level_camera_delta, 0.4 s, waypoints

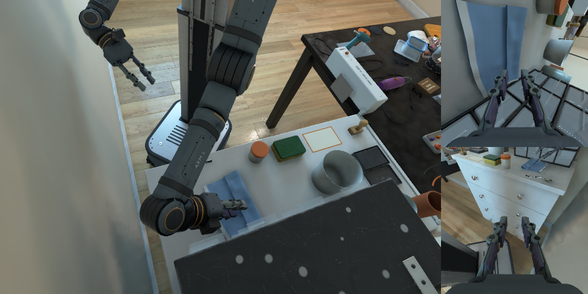R -172 596 550, 71 42 -56, -61 0 -79, 29. L 117 595 143, 73 65 21, 56 -75 36, 26. Camera 1450, 11 87 47, 99 -13 0

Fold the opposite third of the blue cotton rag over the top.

R500500500500500500500 L467497508490504550524
